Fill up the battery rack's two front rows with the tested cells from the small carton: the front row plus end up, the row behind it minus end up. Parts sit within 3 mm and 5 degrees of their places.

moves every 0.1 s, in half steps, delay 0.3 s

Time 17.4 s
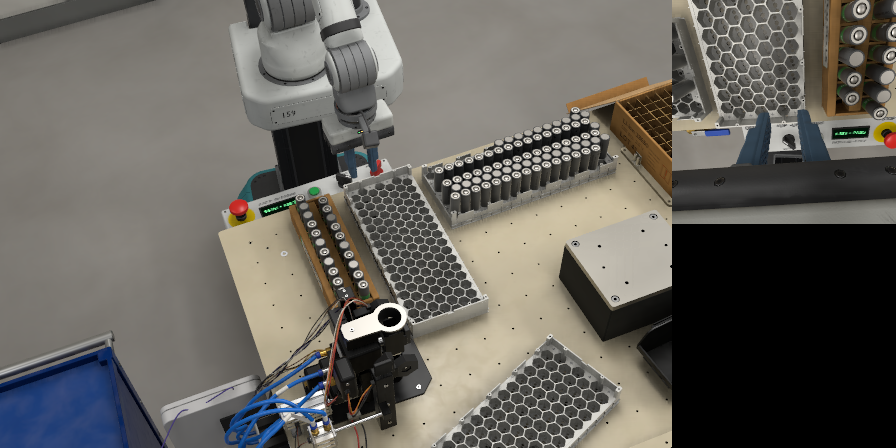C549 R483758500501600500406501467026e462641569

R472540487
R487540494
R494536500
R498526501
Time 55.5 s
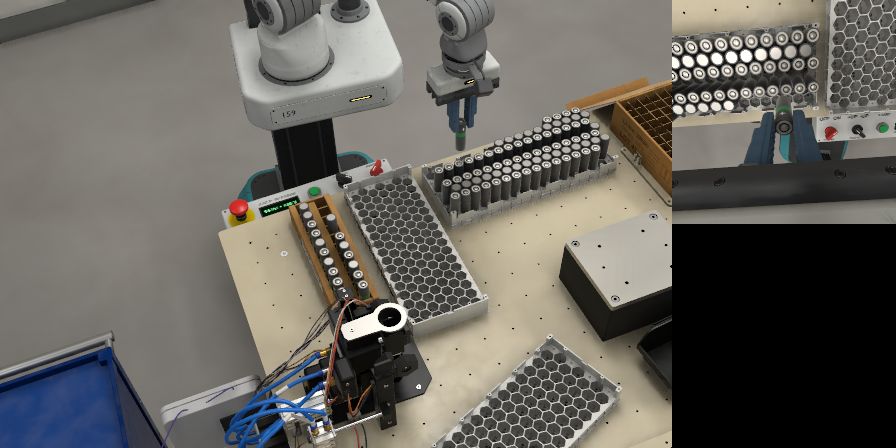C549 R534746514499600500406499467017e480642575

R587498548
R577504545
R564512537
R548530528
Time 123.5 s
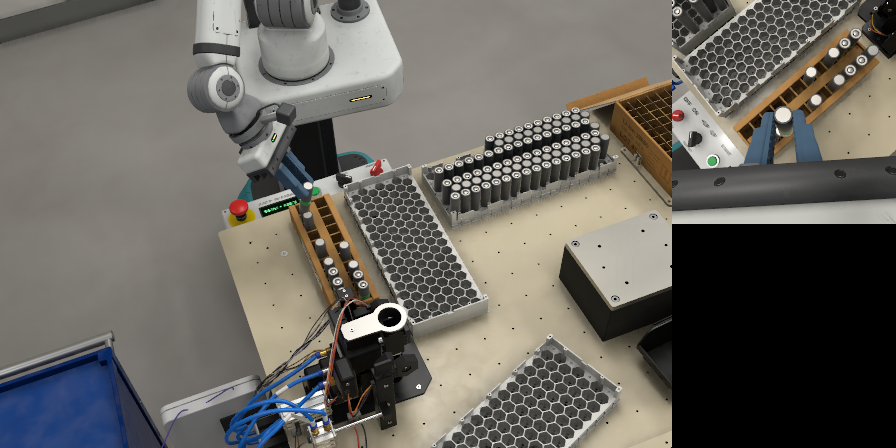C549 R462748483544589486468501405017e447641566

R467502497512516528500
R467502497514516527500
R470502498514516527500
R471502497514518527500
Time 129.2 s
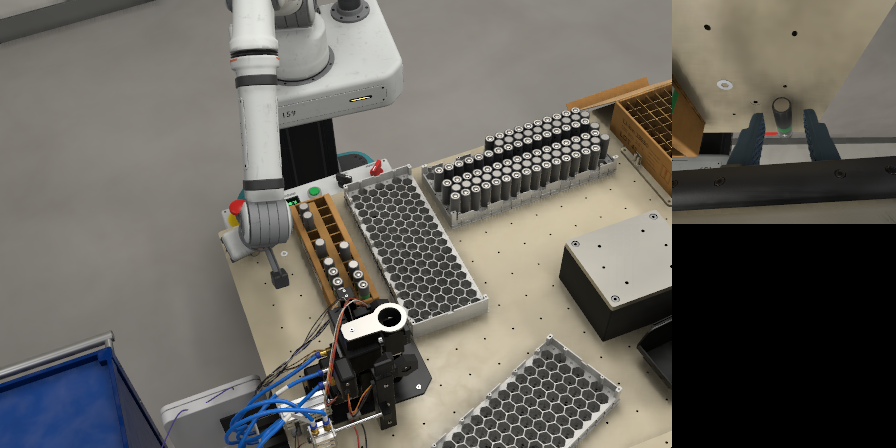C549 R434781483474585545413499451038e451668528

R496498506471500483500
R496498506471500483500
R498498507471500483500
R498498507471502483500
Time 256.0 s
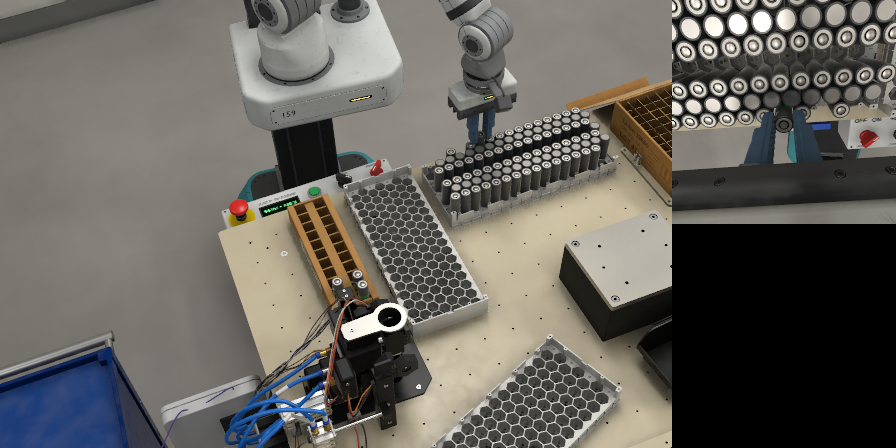C549 R542765525500600500406500466017e489646572

R500504500
R500504500
hold
hold
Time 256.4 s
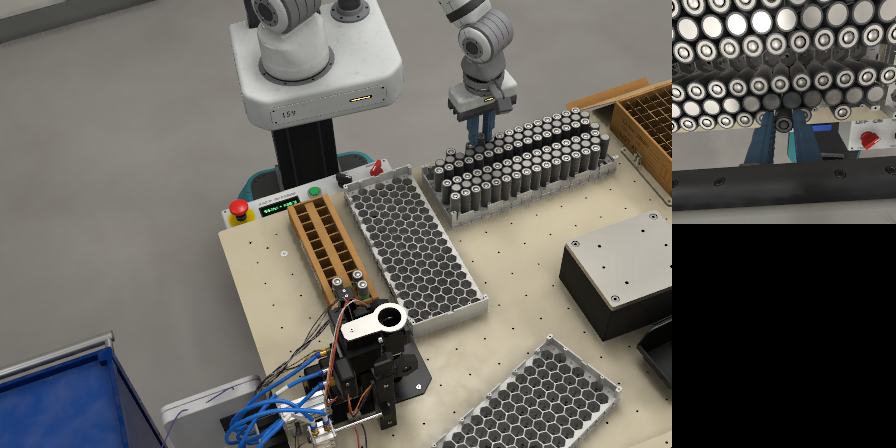C549 R542766525500600500406500466017e490647571

hold
R500500500500500500515
R500500500500500500509
hold
hold
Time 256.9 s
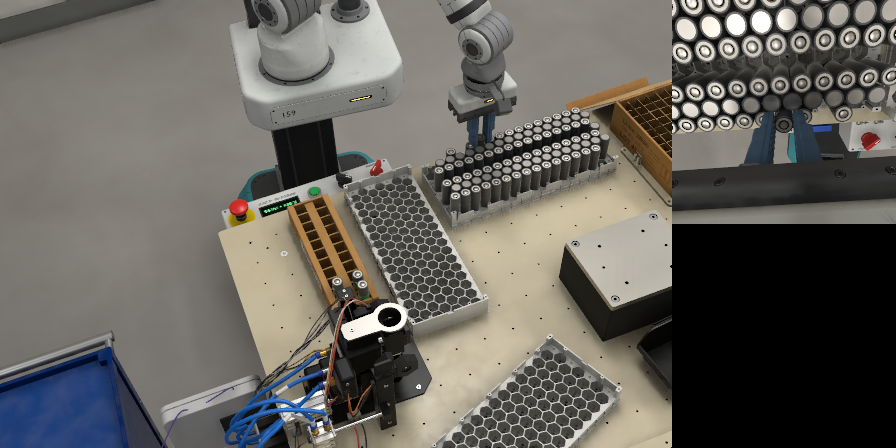C549 R542767525500600500406500466017e490647571

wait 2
R500492500
R500484500
R497470497
R492462490
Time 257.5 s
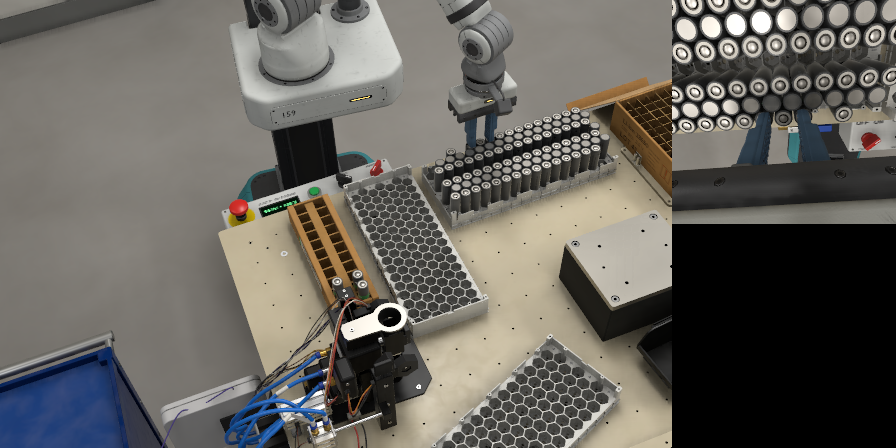C549 R542766525500600500406500466026e490647571

R479466478
R466478463
R451488445
R440496432
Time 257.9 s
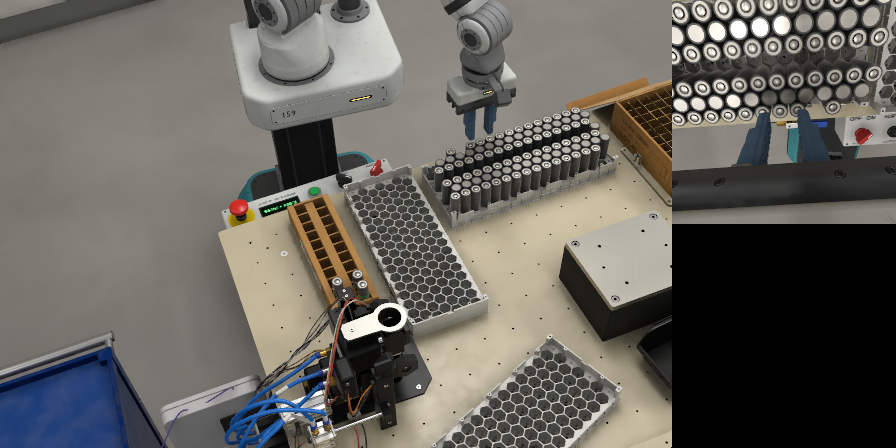C549 R540759522500600500406500467026e486645573

R434500426
R433498424
R433496424498500501500
R433496424
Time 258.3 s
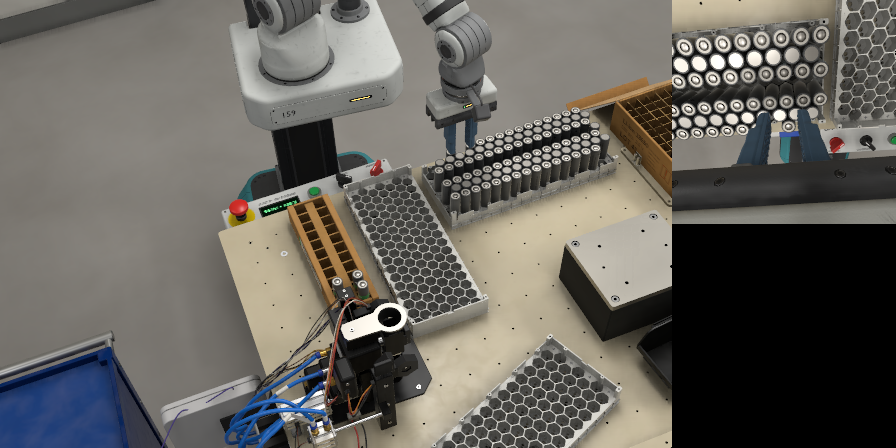C549 R528758509500600501406500467026e481645568

R432498426
R432500426
R432500428
R432500428
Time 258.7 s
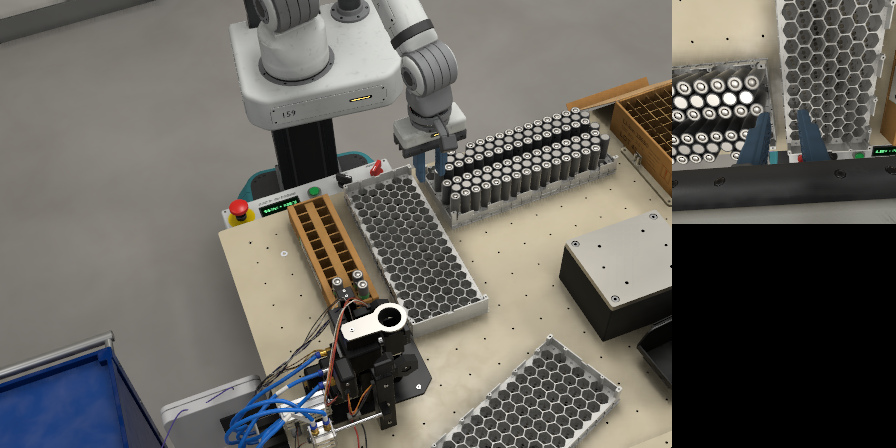C549 R513757492500600500406500466026e477647560

R430500427
R431502425
R434502426
R437502429
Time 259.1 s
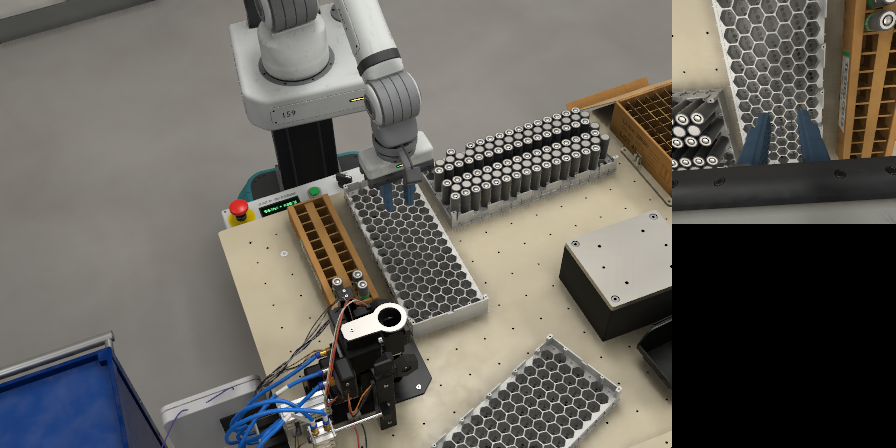C549 R498757476500600500406500467026e472651551

R441502434
R447502440
R454506448
R461512454
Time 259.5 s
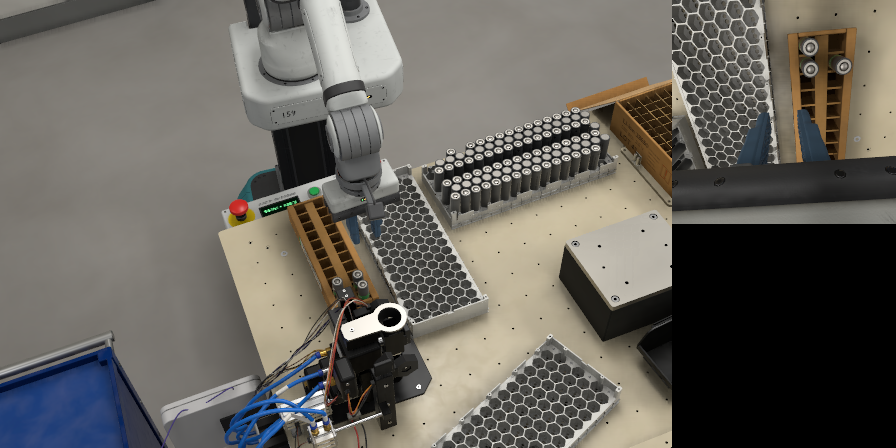C549 R485758461500600500406500467026e467657542

R468522463
R478530474
R487532488
R497532497
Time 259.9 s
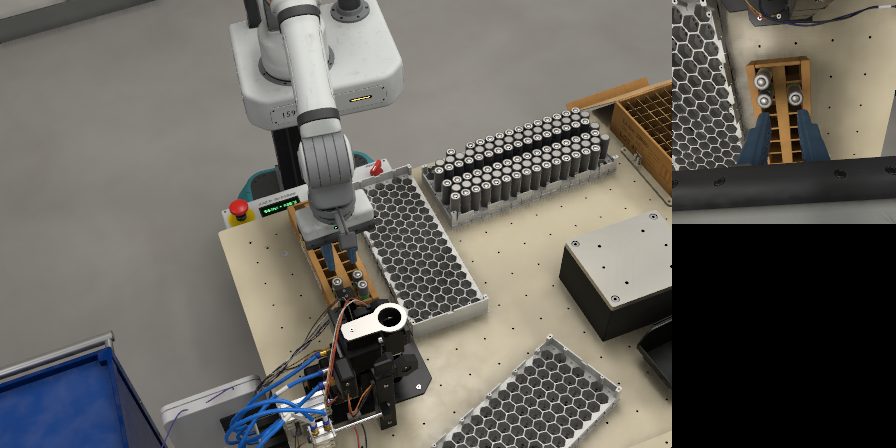C549 R476761451500600500406500466026e464663534

R500528500
R501522502
R501514502
R501508502
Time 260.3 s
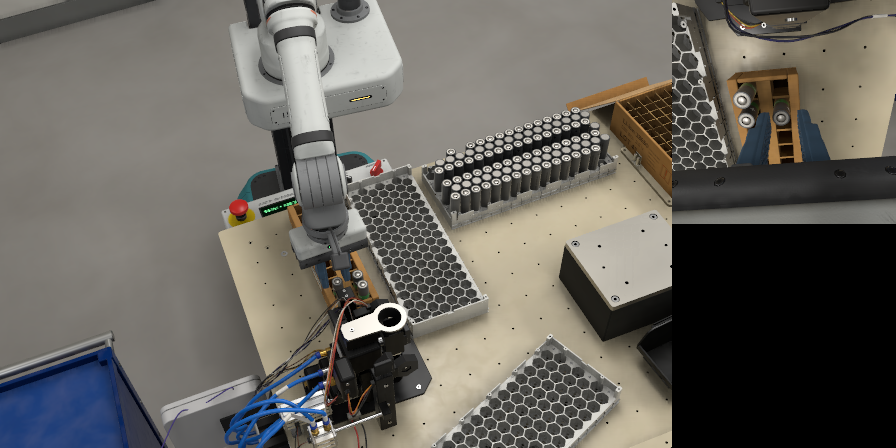C549 R475768449500600500406500467026e463666531

R500504500
hold
R500500500500500500474
hold
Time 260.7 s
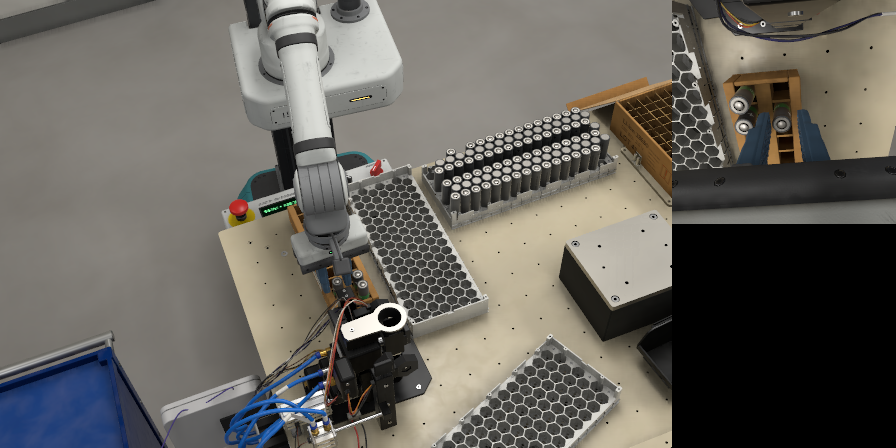C549 R475770449500600500406500467026e464667530

hold
hold
hold
hold
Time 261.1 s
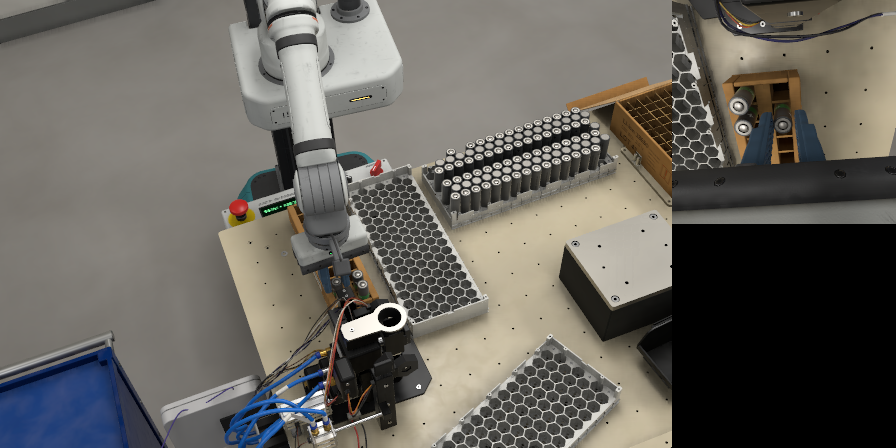C549 R475770449500600500406500467018e464667530

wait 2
R500492500
R501482502
R500464500
R500450500
R500436500
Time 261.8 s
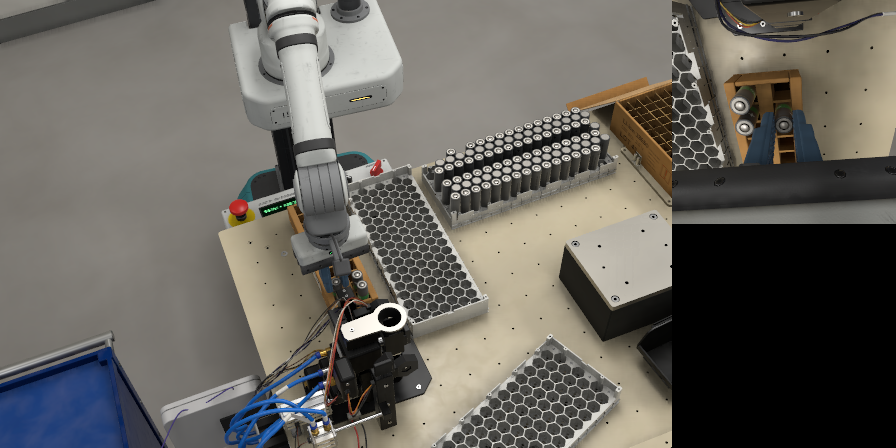C549 R475769449500600500406500467017e463666531

R501432502
R504432505
R508440512
R523454528
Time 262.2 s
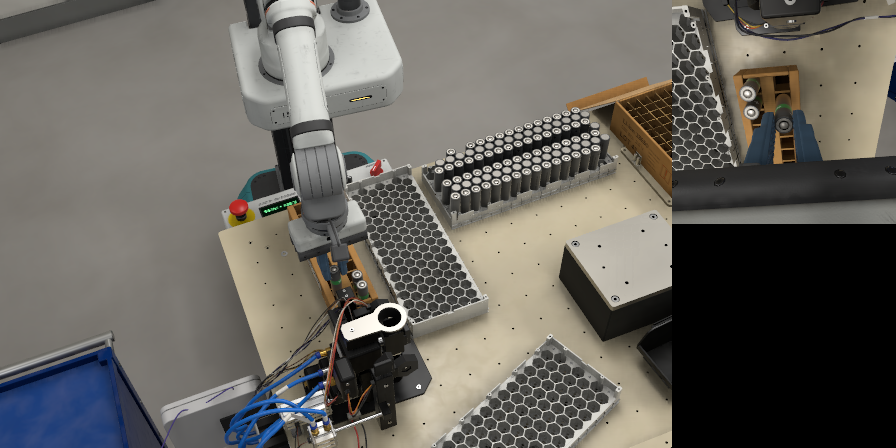C549 R475758449500600500406500467017e463662535

R537468546
R552480564
R561490576
R565496581
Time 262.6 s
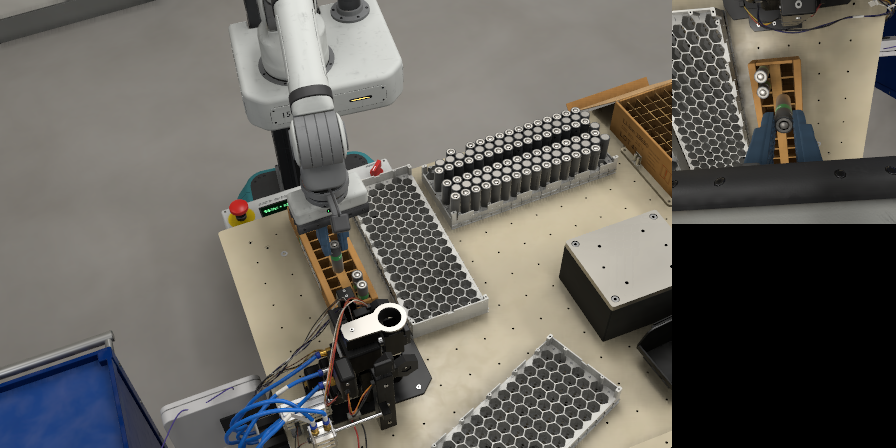C549 R477747452500600500406500467017e464658539

R565498581
R566500581
R567502582
R565502581
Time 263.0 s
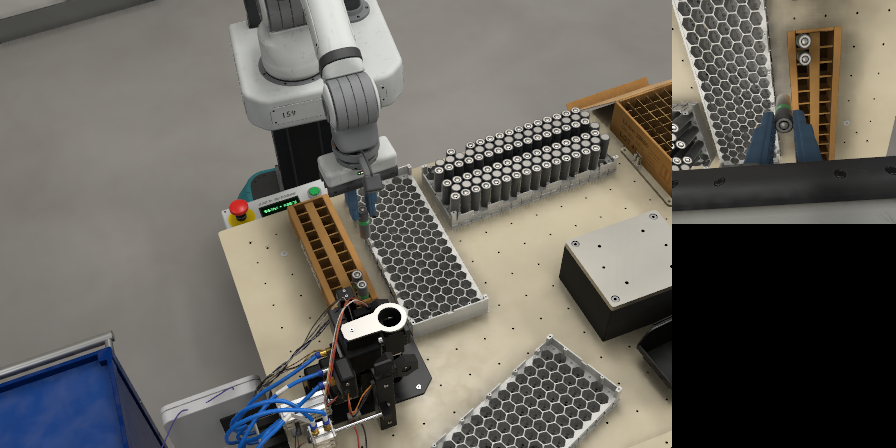C549 R491744470499600499406499467017e468649554

R564500579
R566500579
R566500579
R562500574
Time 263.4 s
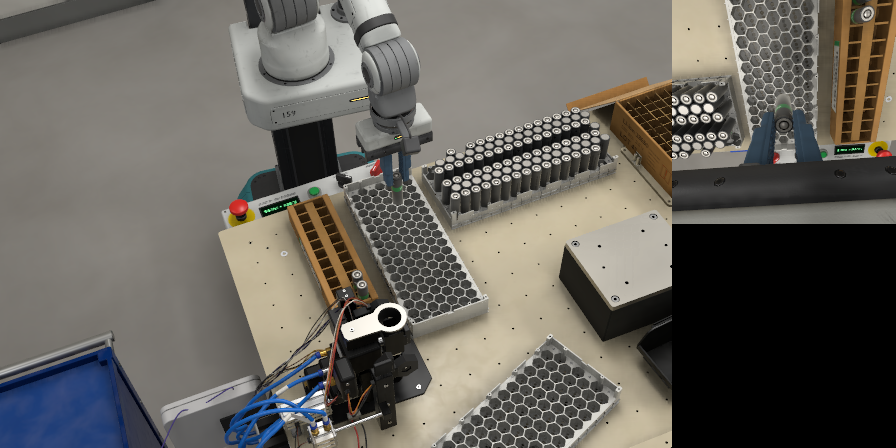C549 R505745487499600499406499467017e472644565

R557500571
R552500564
R546502560
R541502551
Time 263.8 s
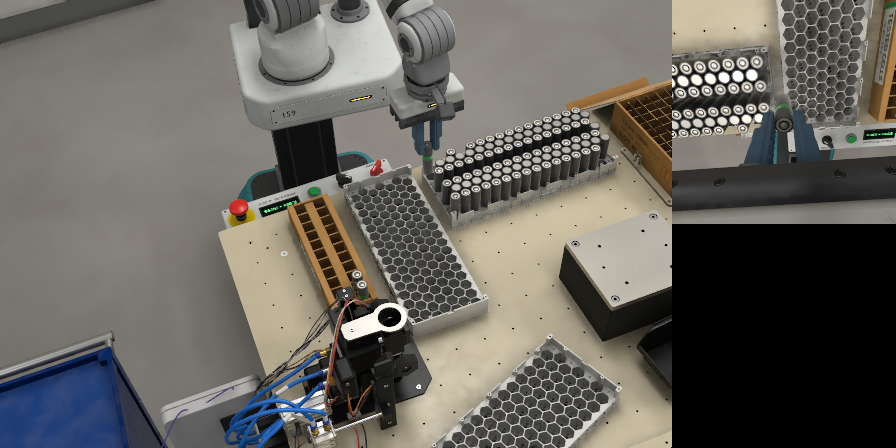C549 R517745502499600499406499467017e474642571

R536504547
R530510536
R522516526
R512522515
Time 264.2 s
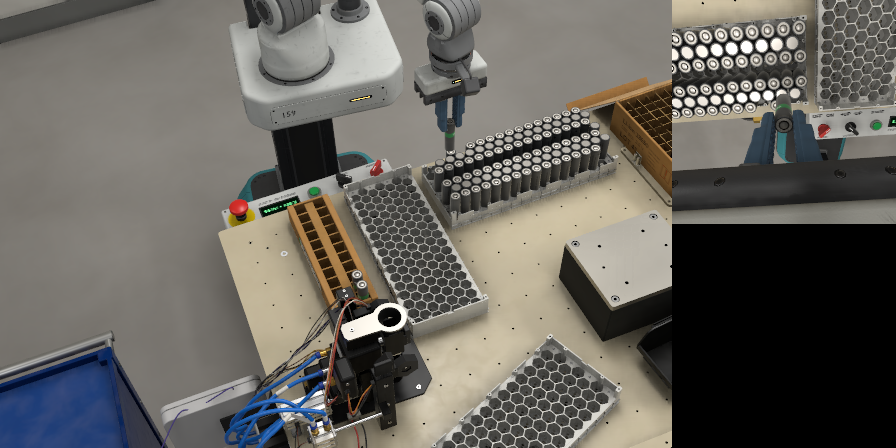C549 R528746516499600500406499467017e477640578

R503522508
R501514502
R502508499
hold
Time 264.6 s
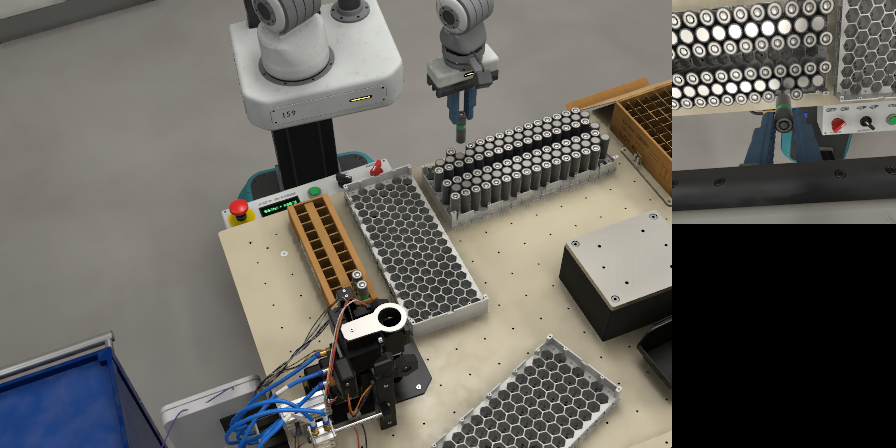C549 R532749521500600500406499467017e478641578

hold
hold
R498500501
R497504499
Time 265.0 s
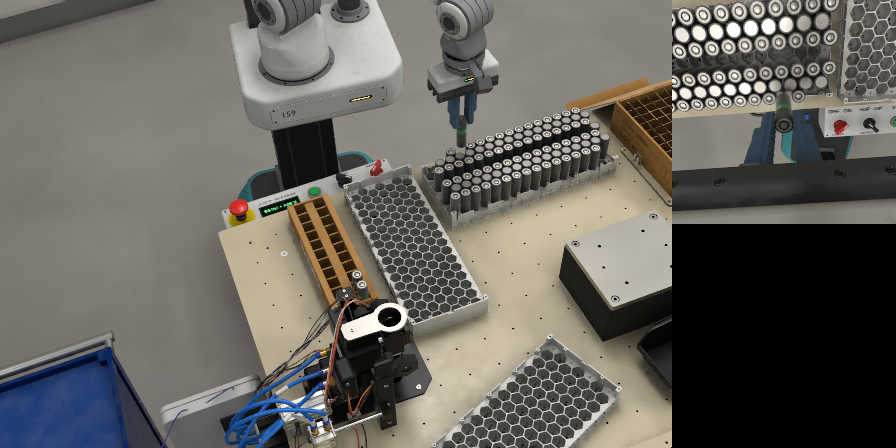C549 R533751521500600500406500467017e479641577

R499510498
R500516500
R501522502
R501526502
R499526503
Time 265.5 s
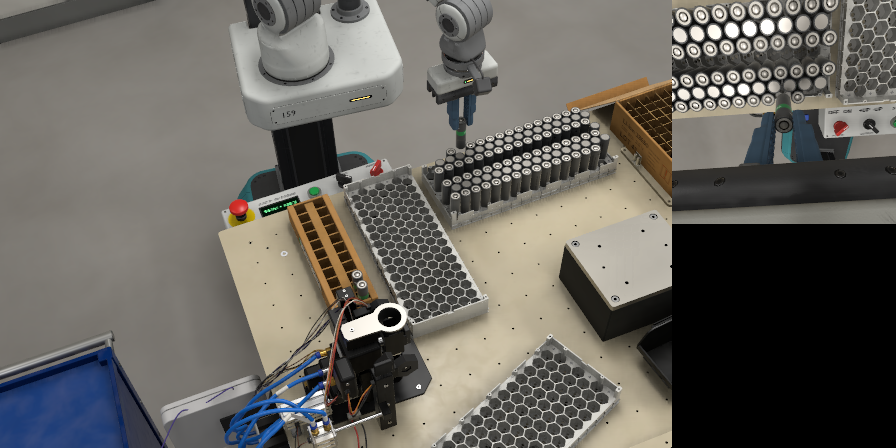C549 R532752521500600500406500467017e479641577

R498524501
R500522500
R500520500
R500516500
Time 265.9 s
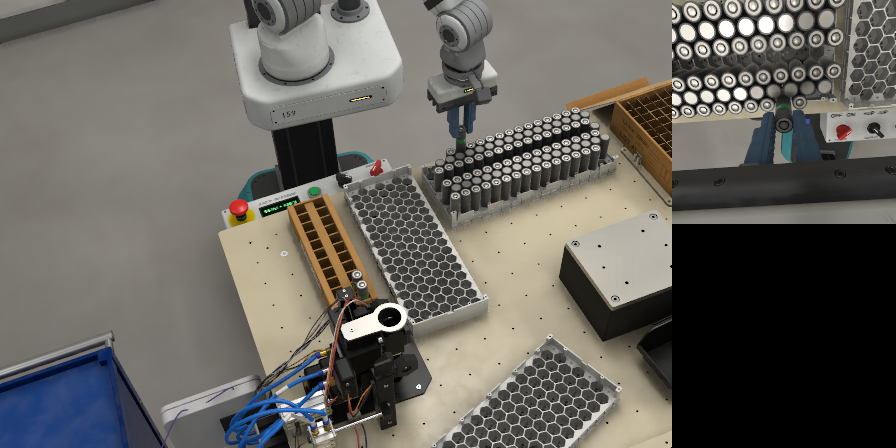C549 R532758521500600500406500467017e482643574

R500512500
R500510500
R500508500
R499506498
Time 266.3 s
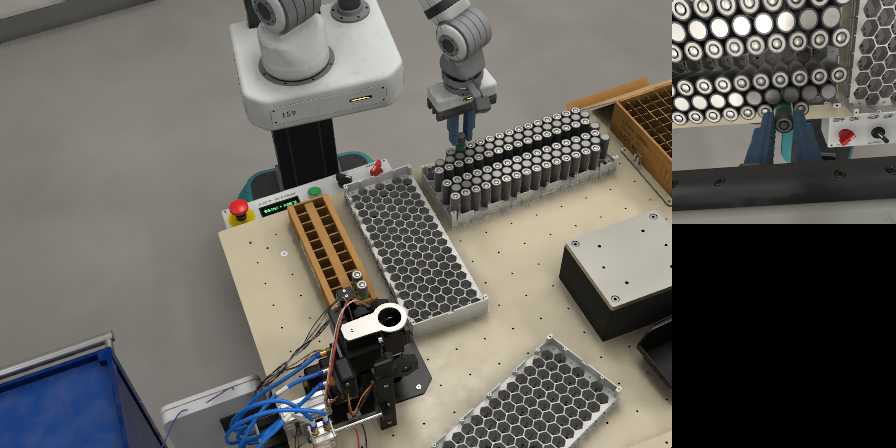C549 R532762521500600500406500467017e484644572

R499504498
hold
hold
hold
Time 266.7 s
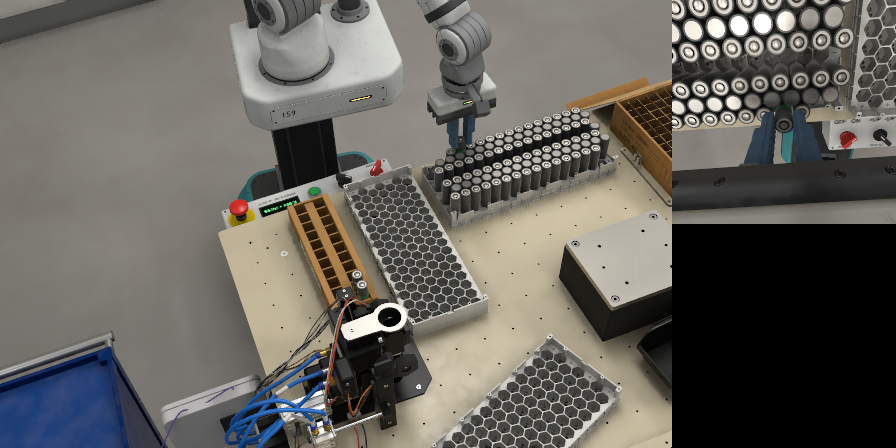C549 R532764521500600500406500467017e484644572

R500500500
R501502502
R501504502
R500504500
R500504500
R500504500
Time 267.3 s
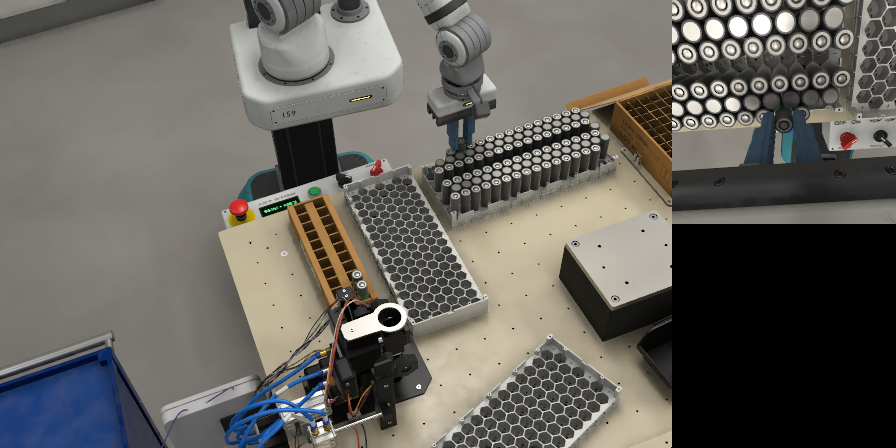C549 R532765521500600500406500467017e484645572

R500504500
R499504498
R497504499
R500504500
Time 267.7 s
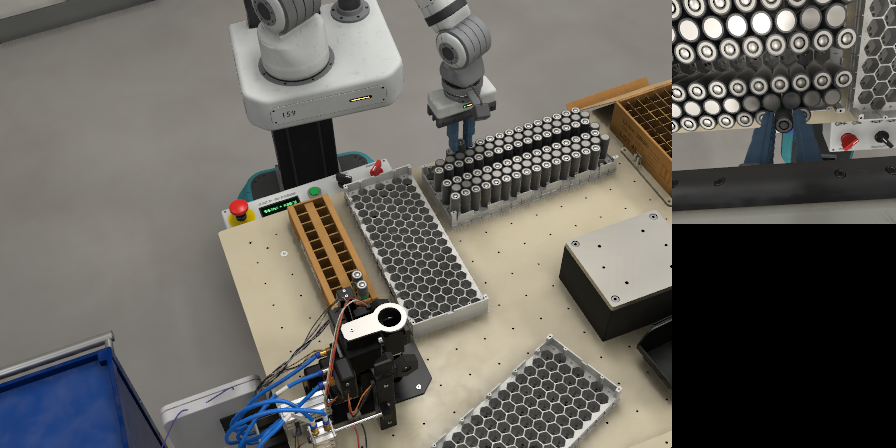C549 R532766521500600500406500467017e485645571

hold
hold
hold
R498500501500500500514
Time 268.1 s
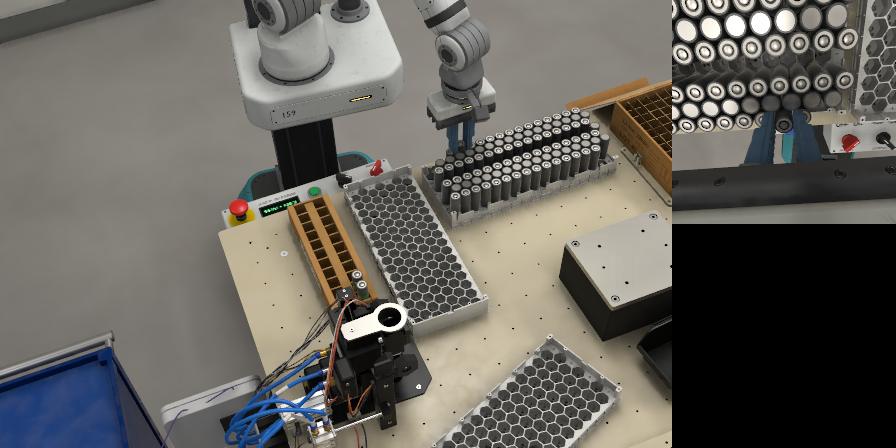C549 R532767521500600500406500467017e485645571

R498500501500500500509
hold
hold
hold
hold
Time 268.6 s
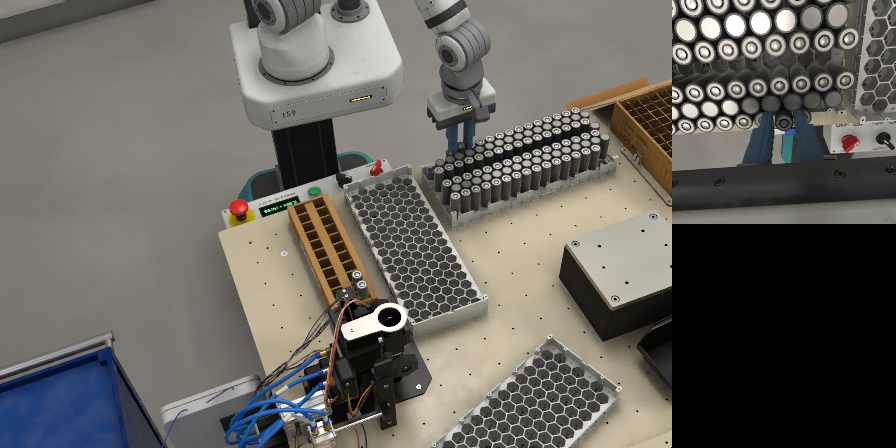C549 R532767521500600500406500467026e485645571

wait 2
R502492499
R501482497
R498470494
R492462488
R477466472
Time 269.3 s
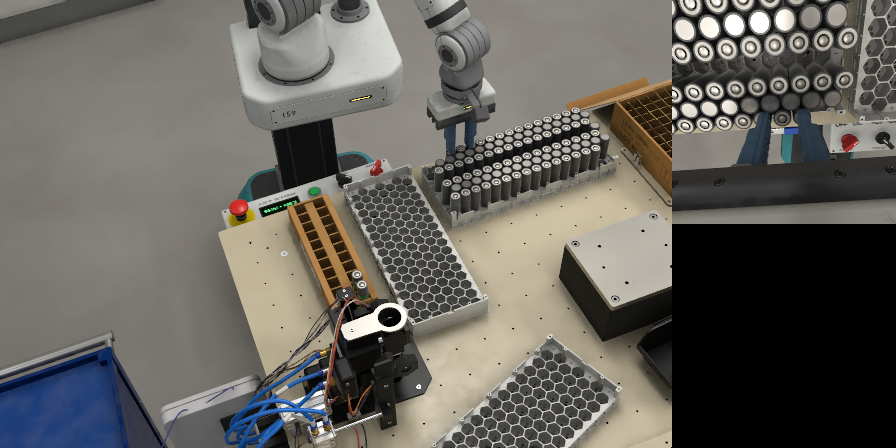C549 R532766521500600500406500467026e485645571

R465476455
R454488436
R446498424
R440500415
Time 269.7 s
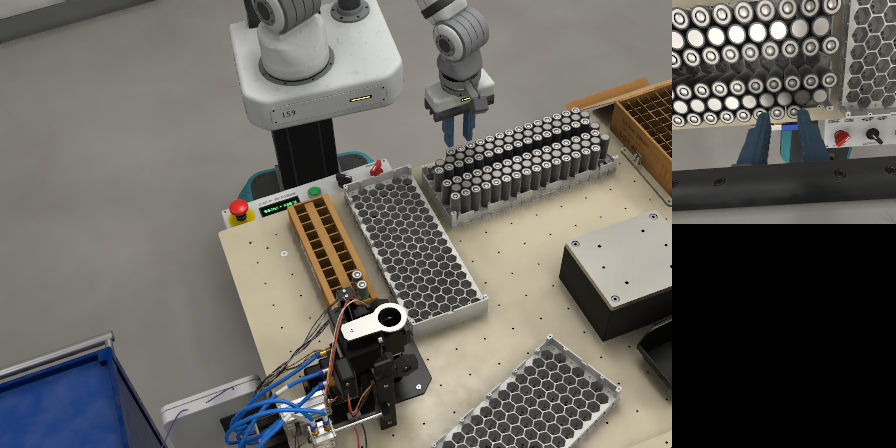C549 R529759517500600500406500466026e481643572

R438500414
R437500416
R435500419
R435498417
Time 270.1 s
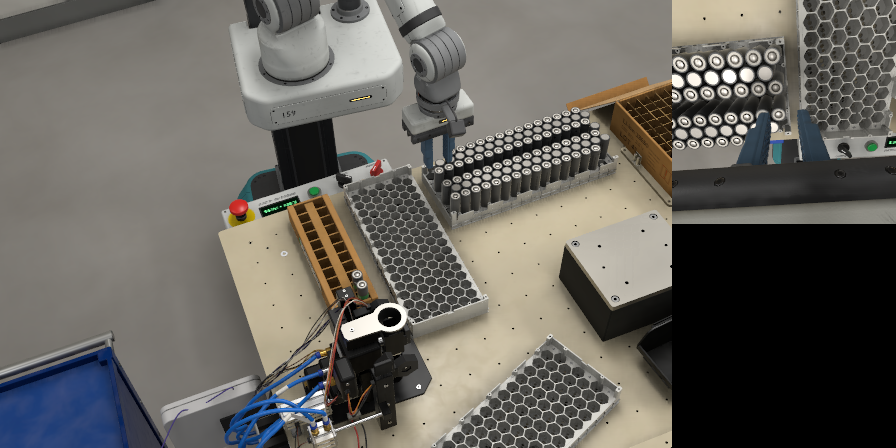C549 R517758500500600500406500466026e477646563

R434500415
R439502416
R446502419
R451502426
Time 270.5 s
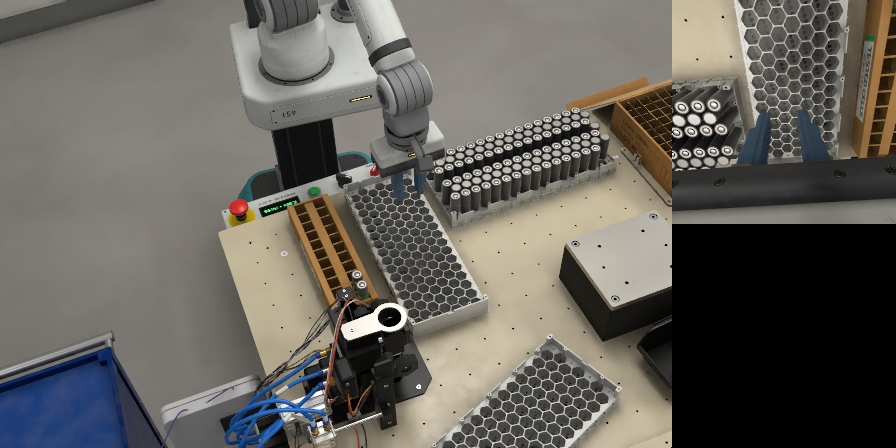C549 R504758482500600500406500466026e473650553

R453502432
R455504439
R462508446
R470518456
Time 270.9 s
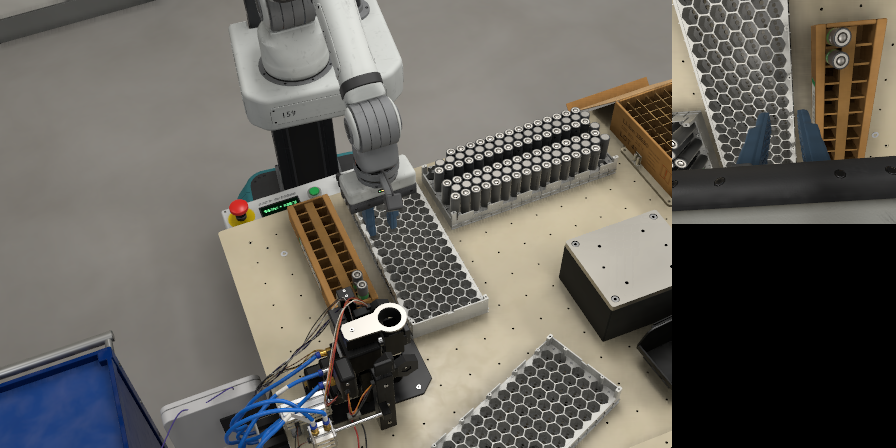C549 R492758465500600501406500466026e470656543

R477528466
R487534481
R496534495
R500530500
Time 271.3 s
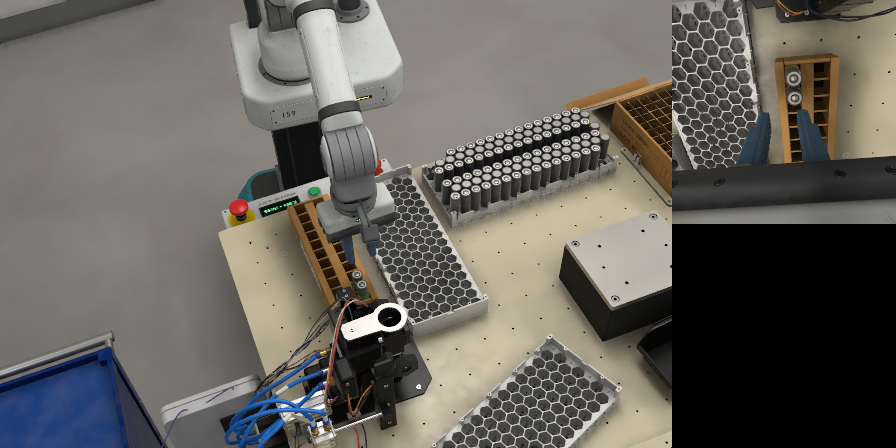C549 R484761454500600501406500466026e467663535

R500524500
R500516500
R499510503
hold
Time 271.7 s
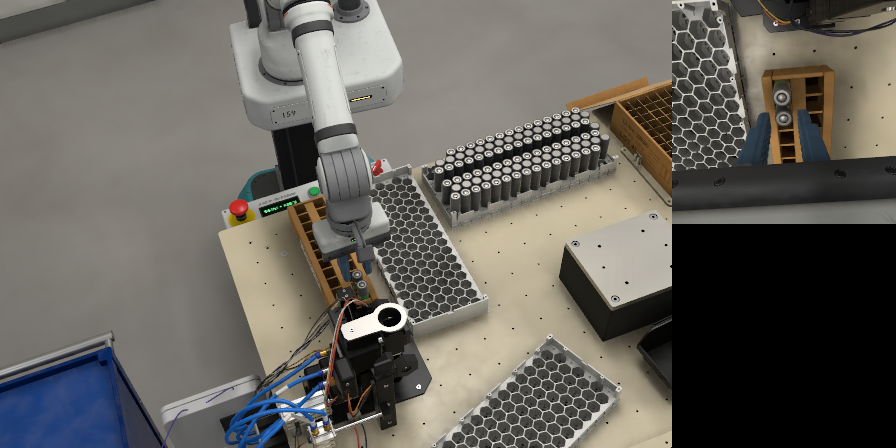C549 R483768452500600500406500467026e468665532

hold
hold
R500498500500500500474
hold
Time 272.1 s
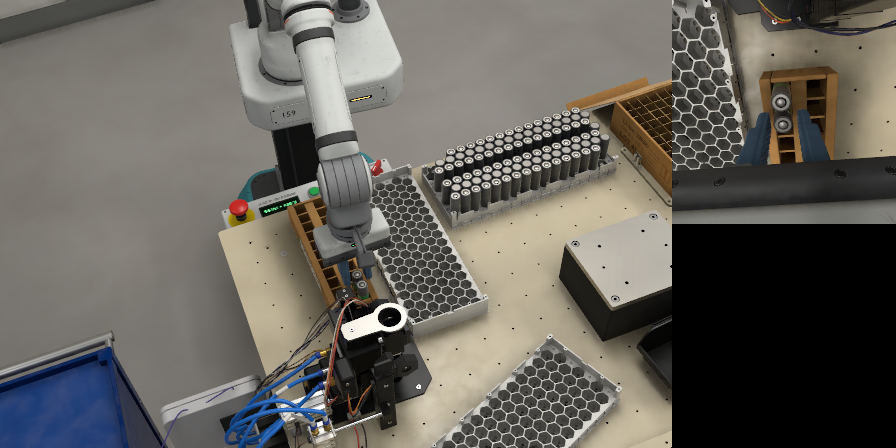C549 R483770452500600500406500467026e468666532

R500500500
hold
hold
hold
hold
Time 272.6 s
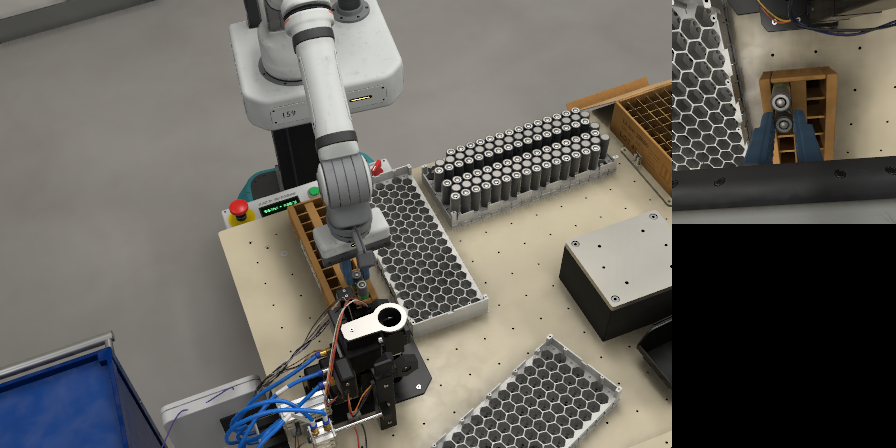C549 R483770452500600500406500467017e468666532

hold
R500492500
R500484500
R500468500
R501454502
R501438502
R499430504
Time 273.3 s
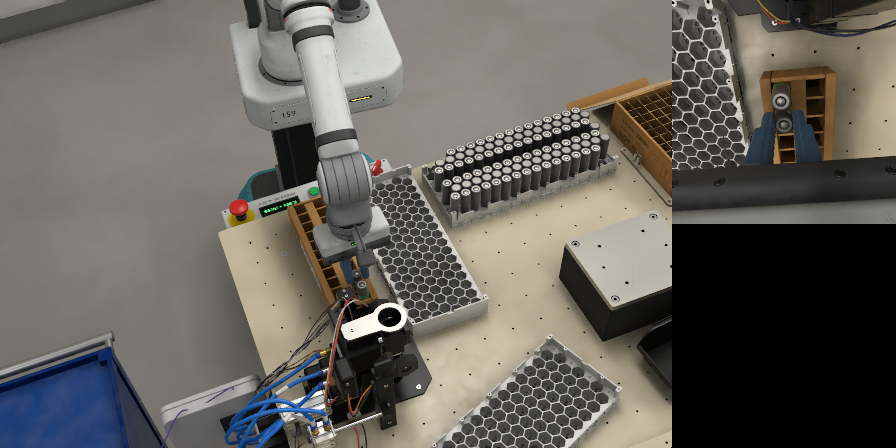C549 R483768452500600500406500467017e467664533

R502432506
R508440510
R517454526
R526466544
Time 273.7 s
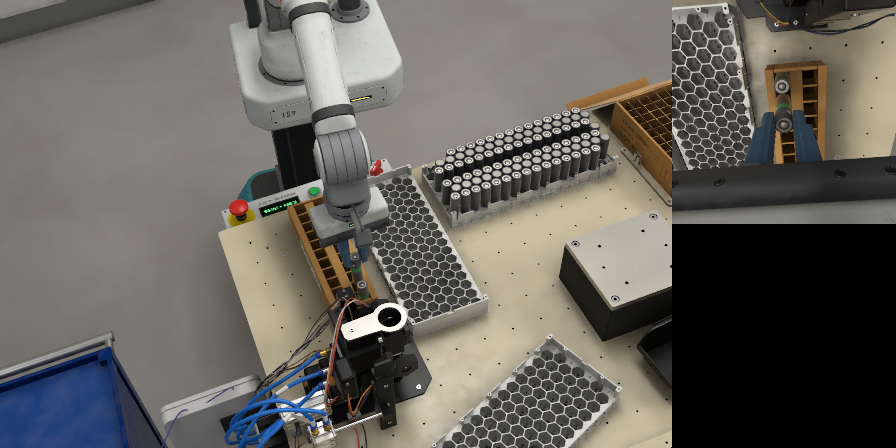C549 R483755453500600500406500467017e466660538

R537480563
R546490577
R551496586
R552498588
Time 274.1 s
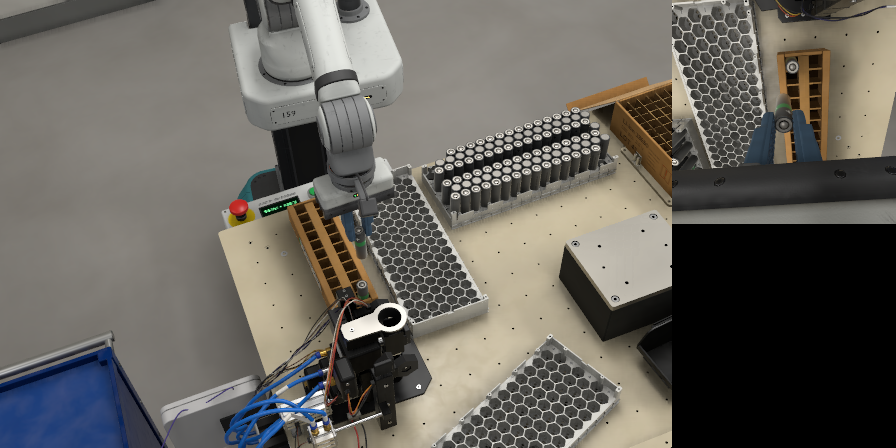C549 R487746460500600500406500467017e468653546

R552498588
R554498587
R554500587
R553500583
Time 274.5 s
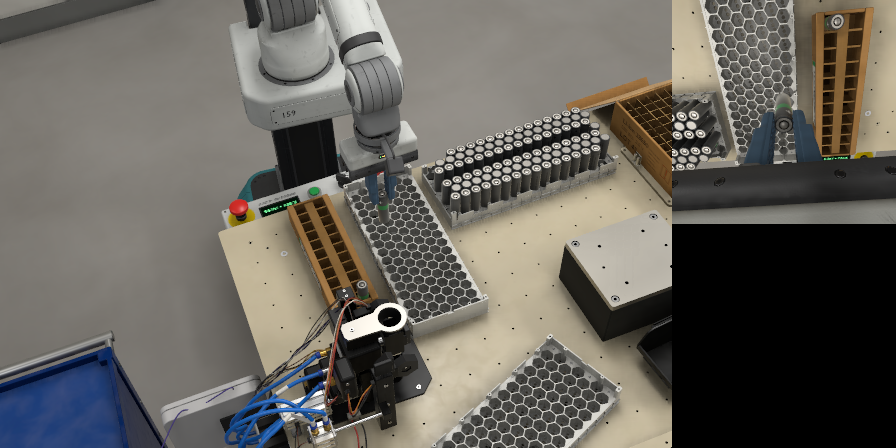C549 R497745476499600500406499467017e470648556

R551500578
R547498573
R540500566
R536502561
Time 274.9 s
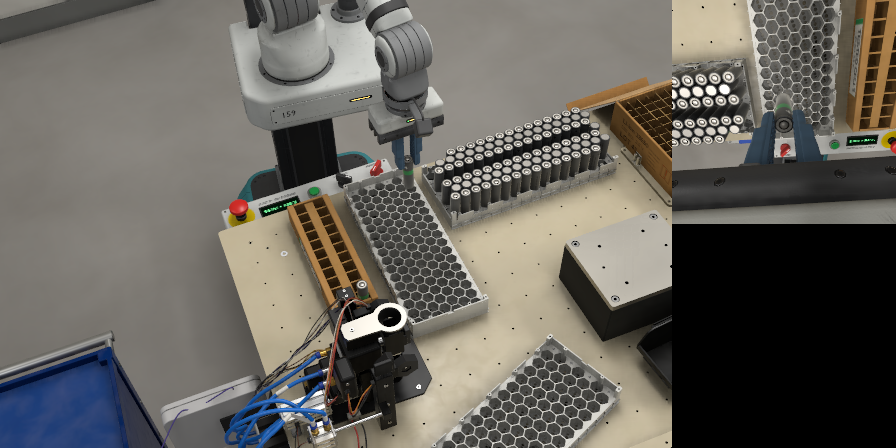C549 R510745496499600500406499467017e472642570

R532502555
R528504550
R522510539
R517518526
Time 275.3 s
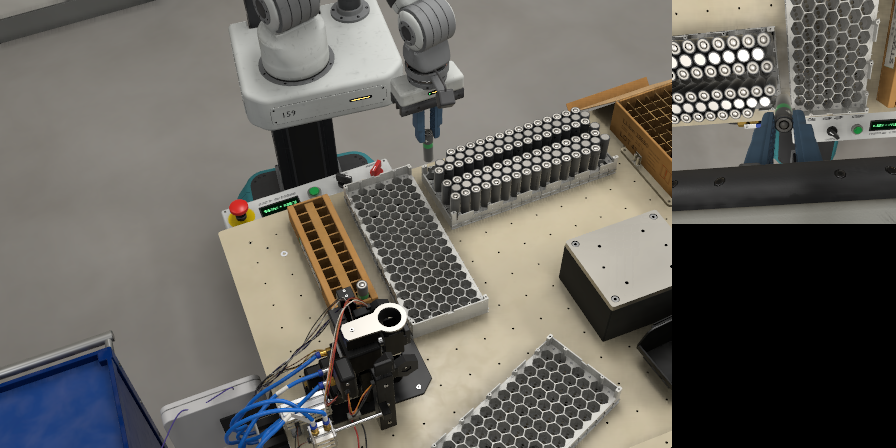C549 R518745510499600500406499467017e473640577

R508524512
R504522505
R503516501
R502510499
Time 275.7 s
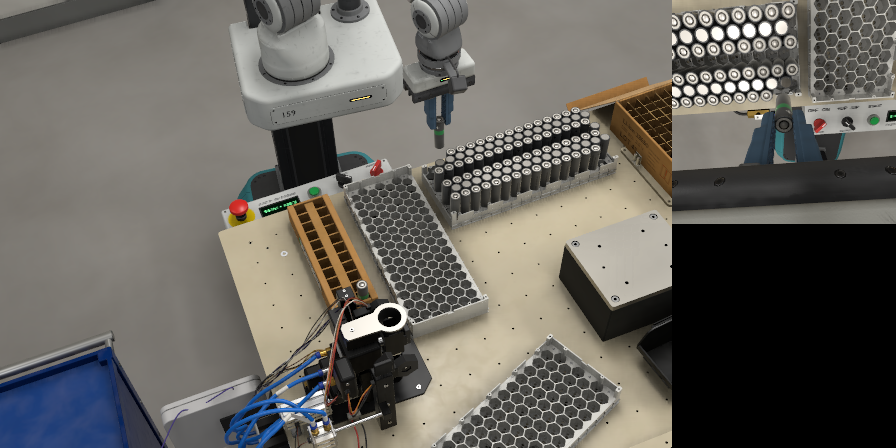C549 R523748518500600500406500466017e474639578

R500504500
hold
hold
hold
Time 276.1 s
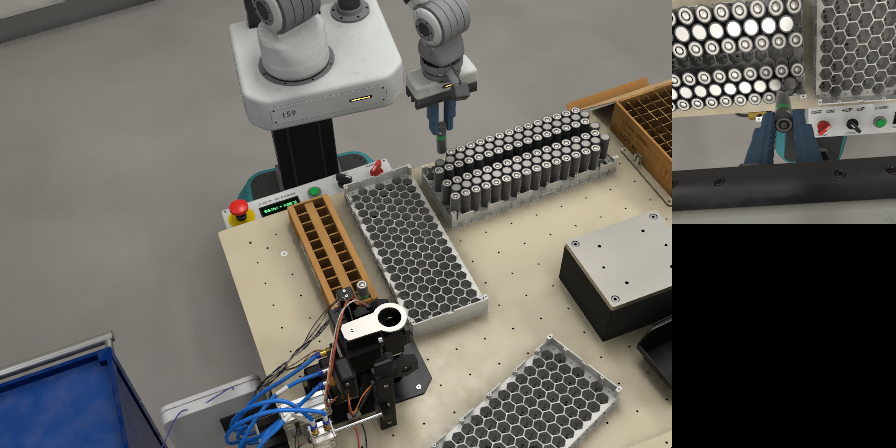C549 R523751518500600500406500467017e475640577

R500502500
R498504501
R498508501
R499514498
R499522498
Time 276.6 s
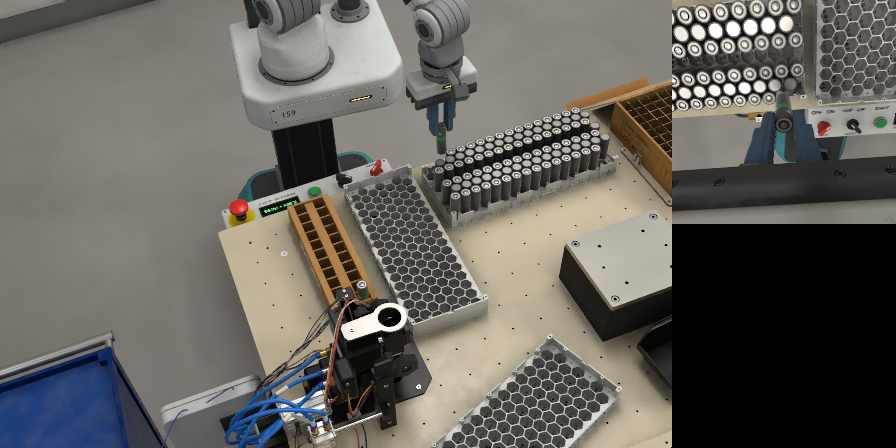C549 R523752518500600500406500467017e475640577

R500526500
R500526500
R500526500
R500524500
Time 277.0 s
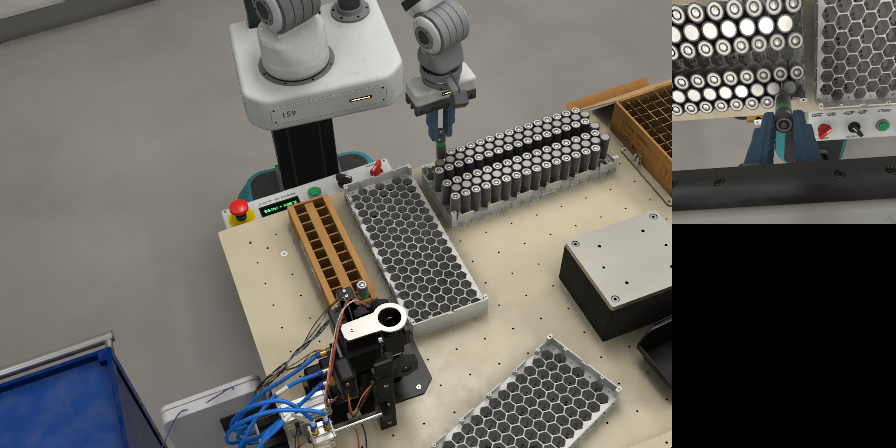C549 R523756518500600500406500467017e477641575

R500522500
R498518501
R498514501
R500510500
